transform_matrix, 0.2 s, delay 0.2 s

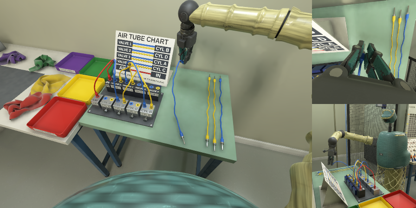R 835 -145 1014, 12 -10 -99, -60 -80 0, 12. Camera 128 1 1445, 65 1 -76, 2 -100 0
matrix: 0.790 -0.600 0.123 0.835 -0.592 -0.800 -0.097 -0.145 0.156 0.004 -0.988 1.014; gripper: 0.012

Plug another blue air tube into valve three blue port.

matrix: 0.690 -0.723 -0.025 0.816 -0.723 -0.690 0.020 -0.104 -0.032 0.004 -0.999 1.021; gripper: 0.000
